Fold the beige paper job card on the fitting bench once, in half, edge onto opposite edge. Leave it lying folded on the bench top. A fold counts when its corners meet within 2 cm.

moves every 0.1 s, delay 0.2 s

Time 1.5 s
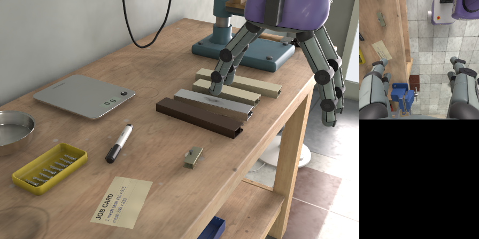C530 R535562364500600500586500449126t518426647i518574647m482574647r482426647e606541375

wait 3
Re504493501
Re507488502
Re508486502
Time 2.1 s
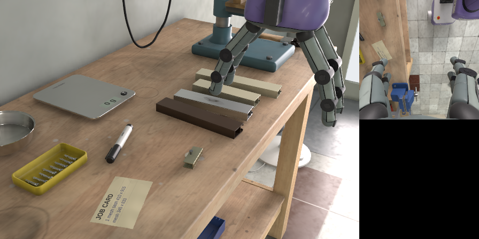C530 R535562364500600500586500449126t518426647i518574647m482574647r482426647e606540375

R500501500e508486501
Re508484501
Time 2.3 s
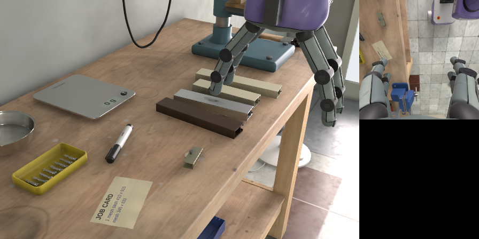C530 R535562364500600500586500448126t518426647i518574647m482574647r482426647e608537376

Re508482502
Re509480502
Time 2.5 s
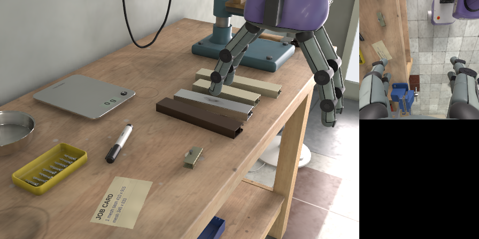C530 R535562364500600500586500449126t518426647i518574647m482574647r482426647e610534376

Re509478501
Re508478501
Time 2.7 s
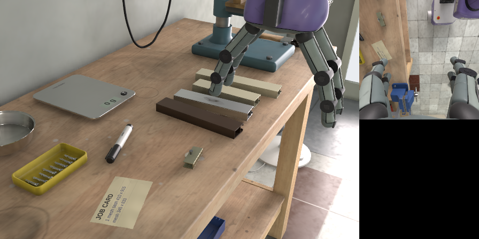C530 R535562364500600500586500449126t518426647i518574647m482574647r482426647e611529376

Re507478501
Re507478501
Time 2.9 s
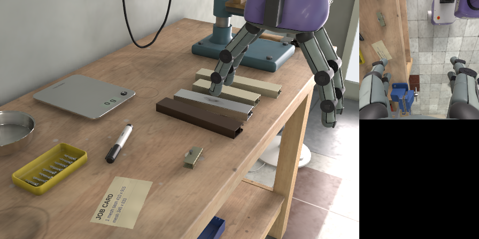C530 R535562364500600500586500449126t518426647i518574647m482574647r482426647e613524377

Re506478501
Re505478501
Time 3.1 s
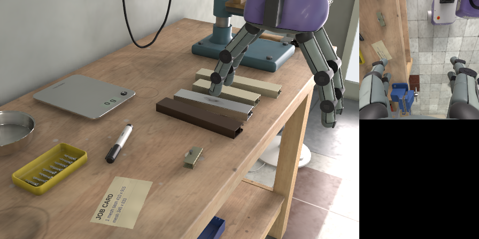C530 R535562364500600500586500449126t518426647i518574647m482574647r482426647e614519377

Re504478501
Re504478501
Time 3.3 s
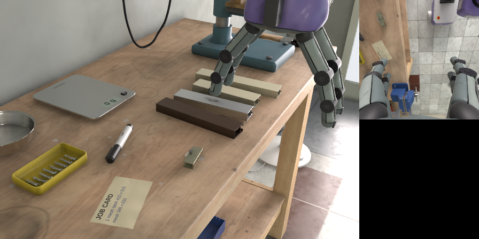C530 R535563364500600500586500448126t518426647i518574647m482574647r482426647e615515377

Re503478500
Re502479500
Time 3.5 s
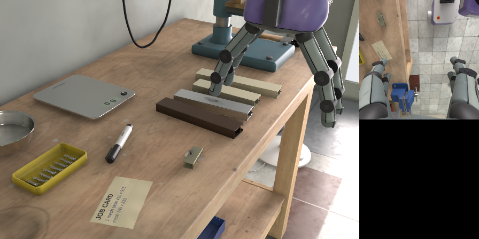C530 R535562364500600500586500448126t518426647i518574647m482574647r482426647e616510377

Re502480501
Re501480501
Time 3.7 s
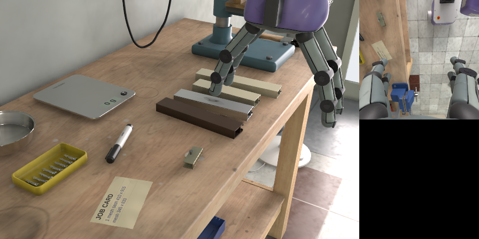C530 R535562364500600500586500449126t518426647i518574647m482574647r482426647e617505377

Re500480500
Re500480500
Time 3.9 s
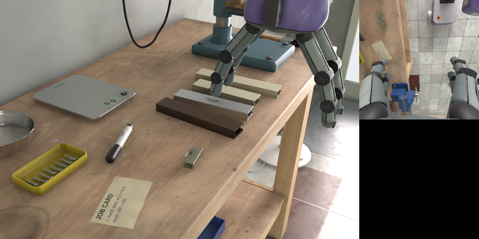C530 R535563364500600500586500449126t518426647i518574647m482574647r482426647e617501377

R500499500e500480500
Re499480500
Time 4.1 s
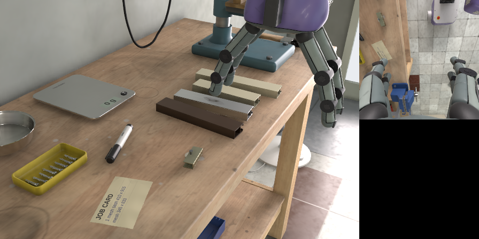C530 R535562364500600500586500449126t518426647i518574647m482574647r482426647e617496377

Re499482501
Re499486501
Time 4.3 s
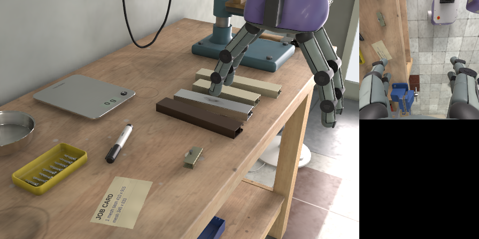C530 R535562364500600500586500449126t518426647i518574647m482574647r482426647e616492377

Re499489500
Re499491500
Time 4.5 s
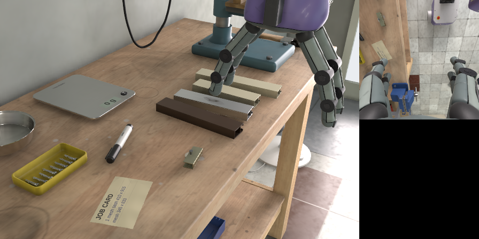C530 R535562364500600500586500448126t518426647i518574647m482574647r482426647e616488378

hold
Re500495500
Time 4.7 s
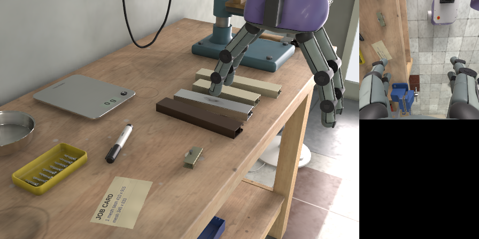C530 R535562364500600500586500448126t518426647i518574647m482574647r482426647e616486378

R500498500
hold
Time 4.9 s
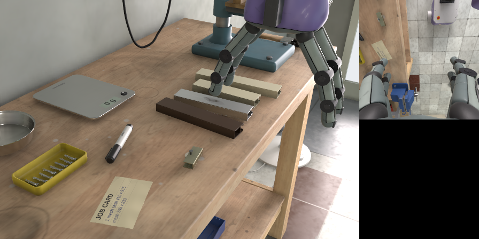C530 R535563364500600500586500448126t518426647i518574647m482574647r482426647e615486378

hold
R491502505500505500500t500504500i500496500m500496500r500504500
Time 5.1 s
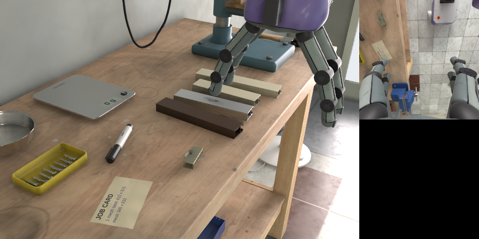C530 R535562364500600500586500449126t518426647i518574647m482574647r482426647e615485377

R481506510500511500500t500505500i500495500m500495500r500505500
R470512515500514500500t500504500i500497500m500497500r500503500
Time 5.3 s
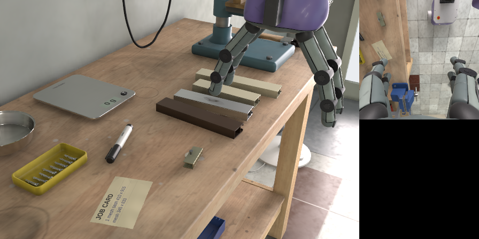C530 R534562364500600500585500448126t518426647i518574647m482574647r482426647e614486378

R462515518500516500500t500508502i500487503m500487503r500513503
R459518519500517500500t500501500i500499500m500499500r500501500
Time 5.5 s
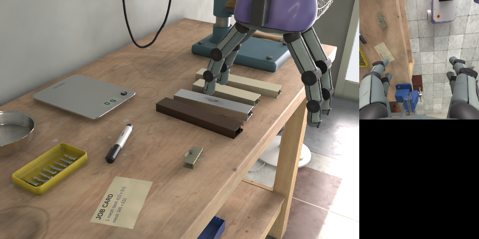C530 R529564367500600500580500439123t518430647i518569647m482569647r482431647e608489378

R460520519500517500500t500506501i500489502m500489502r500511502
R462521519500518501500t500497499i500505498m500505498r500495498
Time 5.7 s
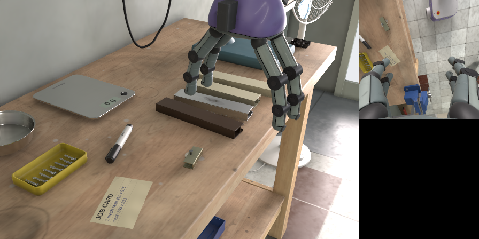C530 R518569372501600500569499427113t518435648i518563649m482563649r482437649e599494379

R462523518500518501500
R463526517500517501500t500496499
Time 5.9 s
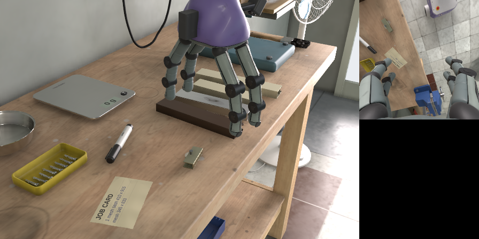C530 R511573375501600500561499421111t518435648i518562648m482562648r482438649e591501380

R465529516500517501500
R468531516501517501500
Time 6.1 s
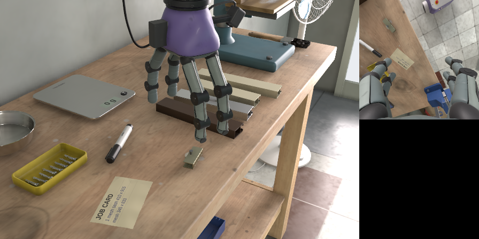C530 R503578379501600500550499413118t518432647i518566647m482566647r482434647e583508381

R470534515501517500500
R473538512500517500500
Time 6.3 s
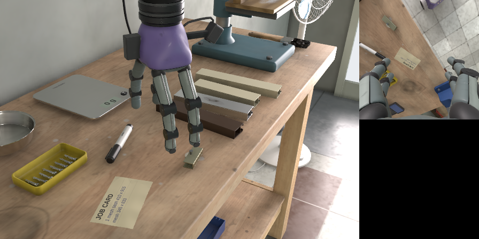C530 R495585383500600500537500407120t518432647i518568647m482568647r482432647e576517382

R476541511500517501500
R481542510500517501500
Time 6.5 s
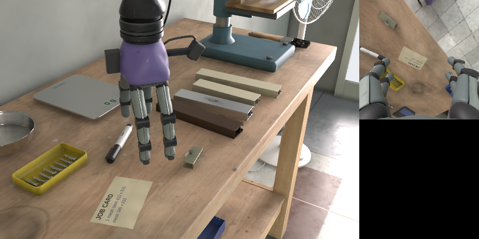C530 R489593386501600500525500403121t518431647i518568647m482568647r482432647e570528382

R485543507500517501500
R490540504500517501500
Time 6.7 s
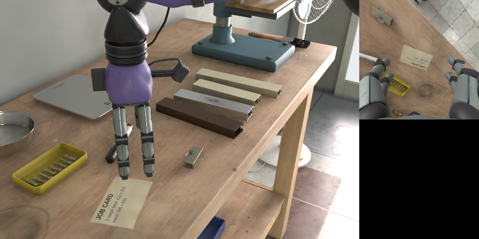C530 R483605389501600500509500400121t518431647i518568647m482568647r482432647e565538383

R494534502500516501500
R497525501500514501500
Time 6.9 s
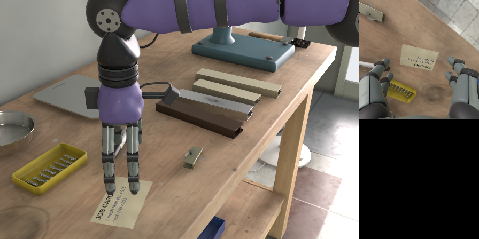C530 R481612389500600500498500400121t518431647i518568647m482568647r482432647e563545384

R499517501500511500500
R500507500500506500500
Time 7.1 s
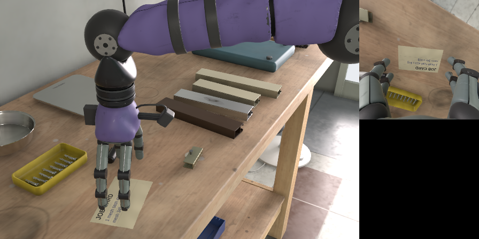C530 R480619390500600500486500401121t518431647i518568647m482568647r482432647e562548384

R500502500
hold
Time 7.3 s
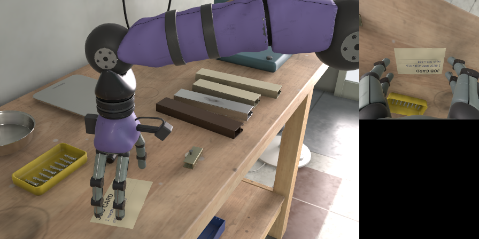C530 R480622390500600500479500402121t518431647i518568647m482568647r482432647e562550384

hold
R501501500
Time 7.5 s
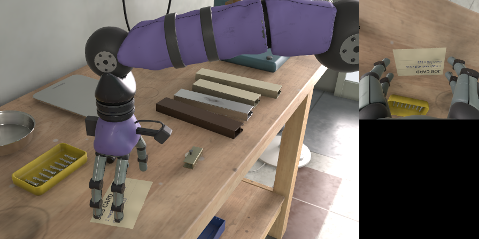C530 R480622390500600500479500402121t518431647i518568647m482568647r482432647e562550384

R501503500
R500504499
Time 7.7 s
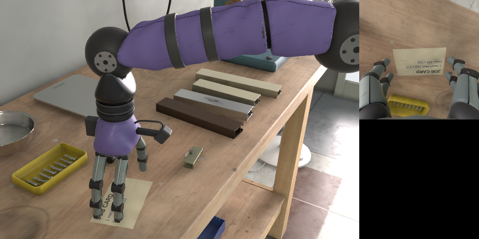C530 R480622390500600500479500402121t518431647i518568647m482568647r482432647e562549384

R500506499
R500505499
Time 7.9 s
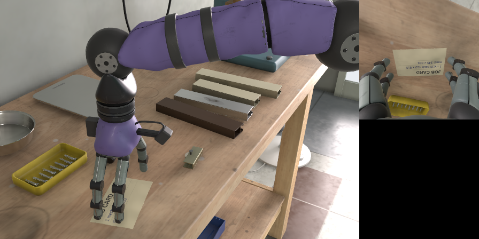C530 R480623390500600500479500402121t518431647i518568647m482568647r482432647e562550383

R501505499
R500504499
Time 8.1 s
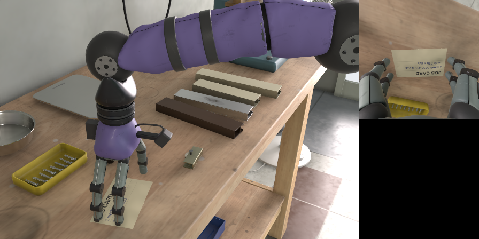C530 R480624390500600500479500402121t518431647i518568647m482568647r482432647e562550383

R500503500
R500504501
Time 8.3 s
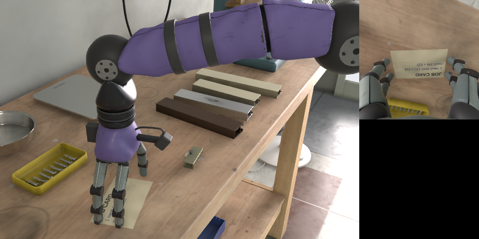C530 R480626389500600500479500402121t518431647i518568647m482568647r482432647e562550383

R500504501
R500504500
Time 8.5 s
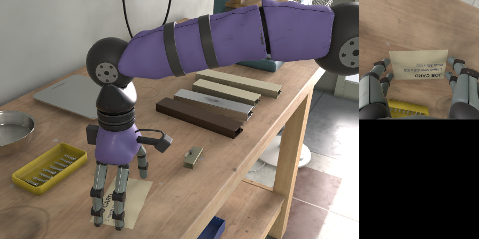C530 R480626389500600500479500402121t518431647i518568647m482568647r482432647e562551383

R500505500
R500500500
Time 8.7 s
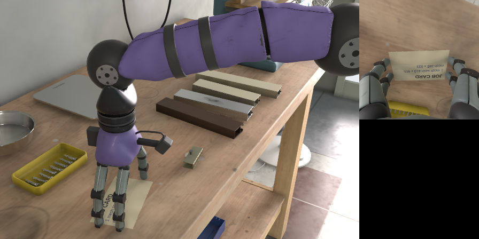C530 R480627389500600500479500402121t518431647i518568647m482568647r482432647e562551383

hold
Rm500501500
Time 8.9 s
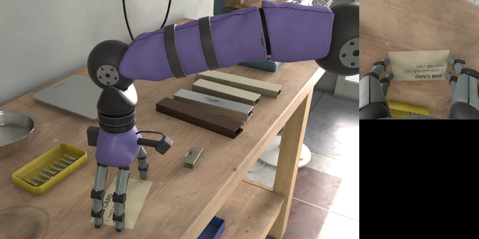C530 R480627389500600500479500402121t518431647i518568647m482568647r482432647e562551383

hold
hold
hold
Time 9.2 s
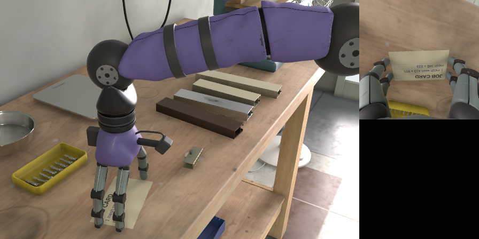C530 R480627389500600500479500402121t518431647i518568647m482569646r482432646e562551383

Rt500505500i500495500m500495500r500505500
Rt500511500i500489500m500489500r500511500
Rt500512500i500488500m500488500r500512500
Rt500509500i500488500m500488500r500512500
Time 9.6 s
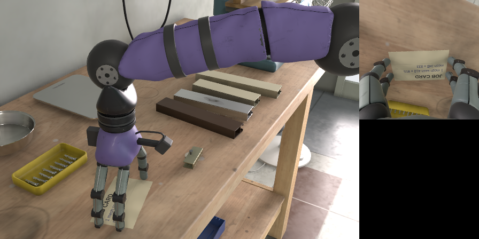C530 R480627389500600500479500402113t518436647i518564647m482565647r482436646e562551383

Rt500506500i500487500m500488500r500513500
Rt500505500i500487500m500487500r500513500
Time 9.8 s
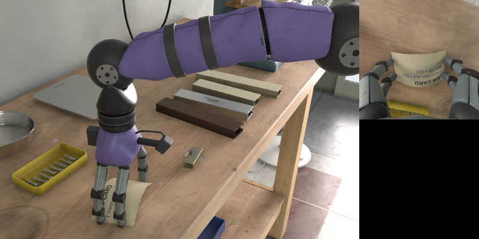C530 R480627389500600500479500402097t518443647i518556646m482557646r482444646e562551383

Rt500505500i500487500m500487500r500513500
Rt500507500i500487500m500487500r500513500
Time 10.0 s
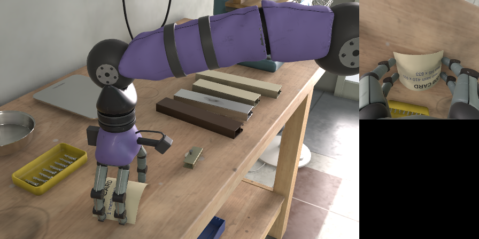C530 R480627389500600500479500402086t518446647i518549646m482549646r482451646e562551383

Rt500508500i500487500m500487500r500513500
Rt500509500i500488500m500488500r500513500
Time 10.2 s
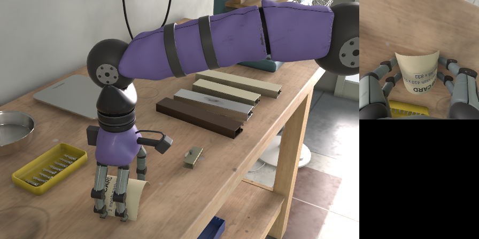C530 R480627389500600500479500402079t518449647i518544646m482544646r482455646e562551383

Rt500509500i500488500m500488500r500512500
Rt500508500i500488500m500488500r500512500
